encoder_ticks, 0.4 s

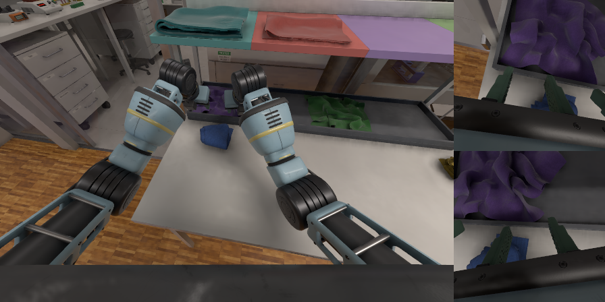R joints 79 -12 -19 71 -4 -89 18, 704 -44 894, 57 5 -82, 8 -100 -1, 58. L joints 85 3 -30 70 18 -85 18, 728 103 896, 57 -10 -82, -17 -98 0, 51. Torso joints 380. Base. Head 0 52. Camera 199 0 1275, 62 0 -78, 0 -100 0
2950,1908,1831,2860,2008,1034,2257,58,3011,2083,1710,2850,2252,1081,2253,51,380,0,0,2048,2047,2634

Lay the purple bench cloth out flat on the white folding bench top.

3010,1899,1793,2742,1997,1075,2358,52,3035,2084,1718,2783,2262,1122,2226,44,378,0,0,2048,2048,2633
